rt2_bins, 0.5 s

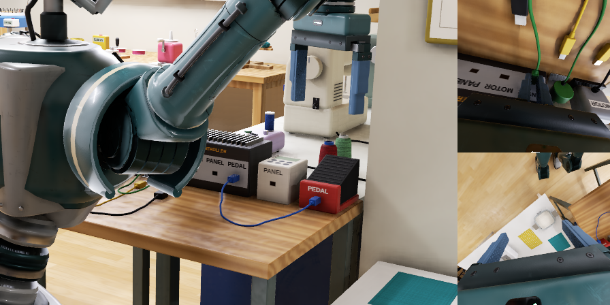R 323 -262 333, 0 0 -100, 0 100 0, 110. L 513 464 55, 31 14 -94, -42 91 0, 12. Base. Camera -414 -1045 501, 57 79 -23, 81 -58 3

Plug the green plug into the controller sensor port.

0 128 128 128 128 128 128 0 127 125 127 128 128 128 230 128 128 128
